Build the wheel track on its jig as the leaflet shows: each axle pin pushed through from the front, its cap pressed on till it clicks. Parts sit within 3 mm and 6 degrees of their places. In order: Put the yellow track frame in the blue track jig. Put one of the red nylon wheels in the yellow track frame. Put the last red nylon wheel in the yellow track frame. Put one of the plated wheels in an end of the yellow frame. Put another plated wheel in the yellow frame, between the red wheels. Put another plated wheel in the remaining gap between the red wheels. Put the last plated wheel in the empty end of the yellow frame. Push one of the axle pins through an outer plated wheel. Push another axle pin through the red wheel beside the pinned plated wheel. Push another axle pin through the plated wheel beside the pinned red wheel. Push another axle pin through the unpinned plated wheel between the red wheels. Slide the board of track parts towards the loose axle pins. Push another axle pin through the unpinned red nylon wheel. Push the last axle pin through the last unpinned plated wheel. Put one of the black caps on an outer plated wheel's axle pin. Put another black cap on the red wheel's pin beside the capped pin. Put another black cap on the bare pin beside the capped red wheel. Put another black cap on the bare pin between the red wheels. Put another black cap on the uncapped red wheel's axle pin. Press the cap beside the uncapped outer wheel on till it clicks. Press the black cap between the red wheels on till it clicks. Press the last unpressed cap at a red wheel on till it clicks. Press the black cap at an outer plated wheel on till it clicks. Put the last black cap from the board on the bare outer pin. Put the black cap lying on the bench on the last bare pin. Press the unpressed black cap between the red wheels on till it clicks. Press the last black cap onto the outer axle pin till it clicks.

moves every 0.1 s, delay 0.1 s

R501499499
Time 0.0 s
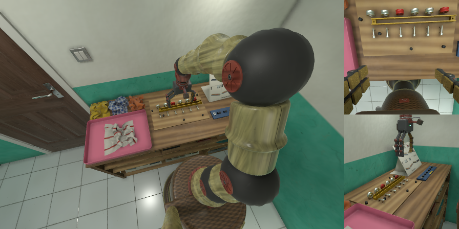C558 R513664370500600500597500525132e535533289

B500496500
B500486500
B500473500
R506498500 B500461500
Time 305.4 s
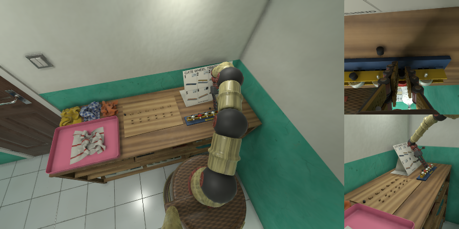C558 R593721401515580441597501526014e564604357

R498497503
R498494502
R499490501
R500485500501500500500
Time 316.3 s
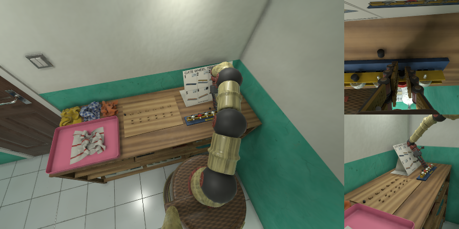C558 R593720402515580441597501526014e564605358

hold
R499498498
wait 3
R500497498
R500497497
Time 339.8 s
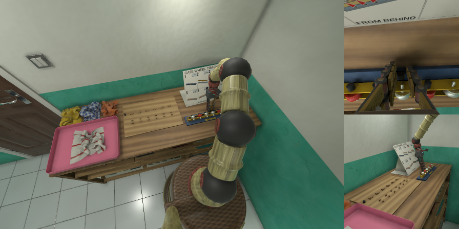C558 R579724399509593463597501524021e559588349

R499500500486499496500
R499501500487500497500
R499500499489500497500
R499500499492500498500
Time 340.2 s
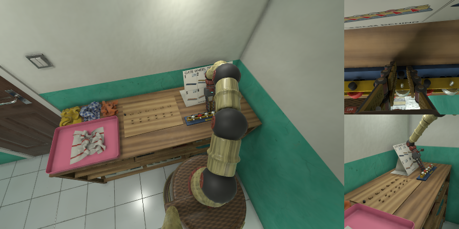C558 R579725400513583446597501525021e558600356

R499499499496500499500
hold
hold
hold
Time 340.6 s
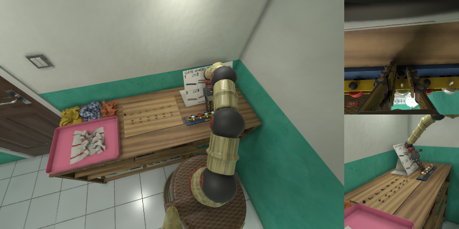C558 R579725400513581443597501525021e557603358

R499498499500500500503
hold
R499499500
R499498500501500499490
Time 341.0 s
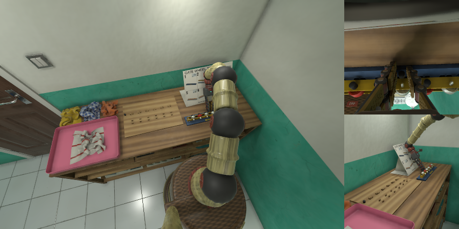C558 R579725400513581443597501525021e557603358

R499498499
R500498498500500500500
R500498498
hold
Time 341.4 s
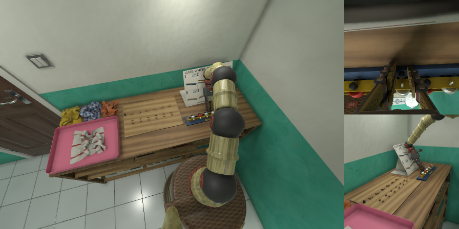C558 R579725400514581443597501525019e557603358

hold
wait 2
R499498499500500500496
R499499499500500500505
hold
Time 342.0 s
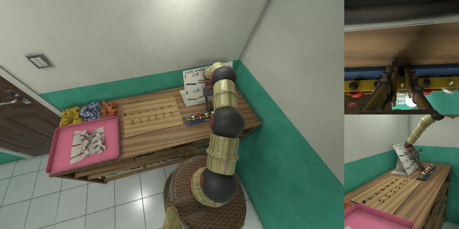C558 R579725400514581443597501525014e557603358

hold
hold
hold
R500496499
R500494499
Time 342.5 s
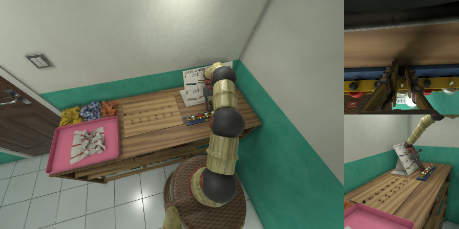C558 R579725400514581442597501525014e557603358

R500492499
R499491498
R499490498
R499490498
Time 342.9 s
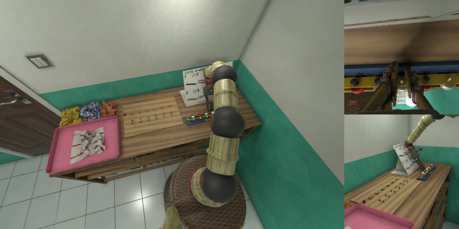C558 R579722400514581443597501525014e557601357

R500493498
R500496497
hold
hold
